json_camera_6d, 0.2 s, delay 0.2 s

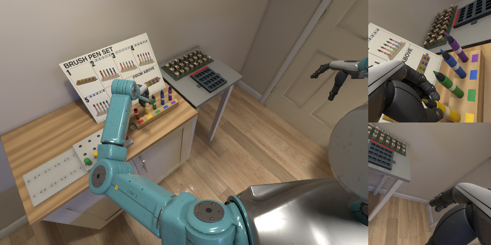R 531 -140 667, -6 56 83, -10 -83 55, 96, tips 15 -12 123, 21 106 124, 4 106 125. L -184 -92 804, -4 54 84, -8 84 -54, 11, tips 15 -34 124, 24 -59 125, 7 -60 125. Base. Camera 742, 6 -56 -82
{"right": {"position": [0.531, -0.140, 0.667], "rotation": [-0.993, 0.054, -0.107, -0.105, -0.827, 0.553], "gripper": 0.096, "thumb": [0.015, -0.012, 0.123], "index": [0.021, 0.106, 0.124], "middle": [0.004, 0.106, 0.125]}, "left": {"position": [-0.184, -0.092, 0.804], "rotation": [0.996, 0.086, -0.007, -0.076, 0.839, -0.539], "gripper": 0.011, "thumb": [0.015, -0.034, 0.124], "index": [0.024, -0.059, 0.125], "middle": [0.007, -0.060, 0.125]}, "base": [0.000, 0.000, 0.000]}

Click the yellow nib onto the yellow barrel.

{"right": {"position": [0.531, -0.140, 0.667], "rotation": [-0.993, 0.054, -0.107, -0.104, -0.827, 0.553], "gripper": 0.096, "thumb": [0.015, -0.012, 0.123], "index": [0.021, 0.106, 0.124], "middle": [0.004, 0.106, 0.125]}, "left": {"position": [-0.184, -0.092, 0.804], "rotation": [0.996, 0.086, -0.008, -0.077, 0.839, -0.538], "gripper": 0.016, "thumb": [0.015, -0.031, 0.124], "index": [0.024, -0.062, 0.125], "middle": [0.007, -0.063, 0.125]}, "base": [0.000, 0.000, 0.000]}
